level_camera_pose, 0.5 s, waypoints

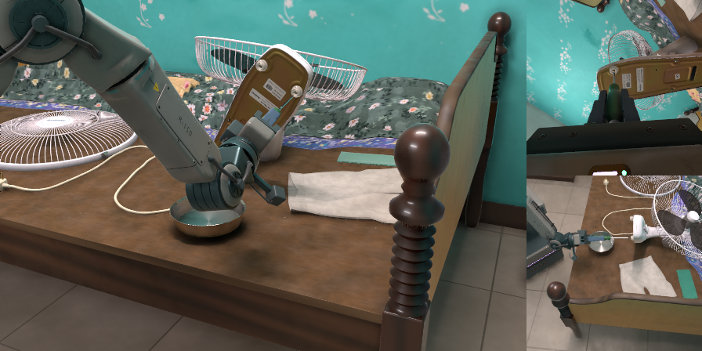R 4 301 964, 37 -16 91, -52 78 35, 20. Camera 1007, -1 39 92, 100 2 0
R501575491537484591448578535020

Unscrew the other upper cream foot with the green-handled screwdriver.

R500575491541482589410475536000
